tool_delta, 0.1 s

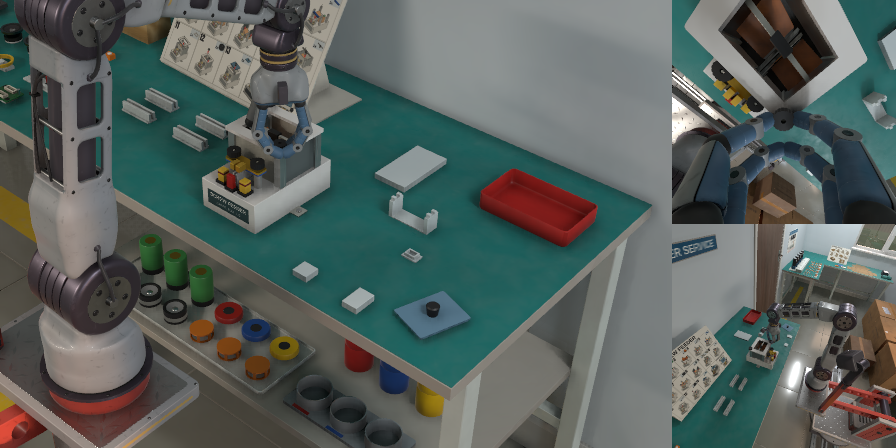R -70 947 1492, 2 100 -7, 99 -1 17, 18, tips 19 -17 146, 18 17 146, -18 5 141, -18 -5 141. Base. Camera 1100, 1 59 80, 100 -2 0

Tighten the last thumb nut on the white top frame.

R499500499500500501486t500525488i500465481m500479488r500521488 B500500500
